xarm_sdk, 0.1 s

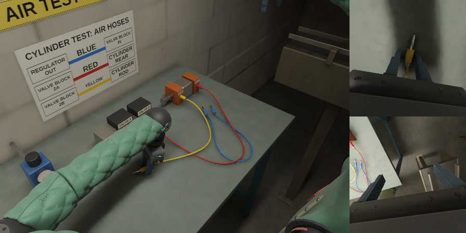R 739 -624 375, 0 1 -100, 0 -100 -1, 110. L 630 181 14, 6 26 -96, 97 -23 0, 31. Camera 102 510 783, 57 -50 -65, -66 -75 0
right.set_servo_cartesian([738.7, -623.6, 375.1, -179.7, -0.1, 0.0])
right.set_gripper_position(850)
left.set_servo_cartesian([629.8, 181.2, 14.3, -179.8, -15.2, 76.9])
left.set_gripper_position(242)

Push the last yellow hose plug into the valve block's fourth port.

right.set_servo_cartesian([738.7, -623.5, 375.1, -179.7, -0.2, 0.1])
left.set_servo_cartesian([629.8, 181.3, 14.2, -179.8, -15.2, 76.9])
left.set_gripper_position(0)
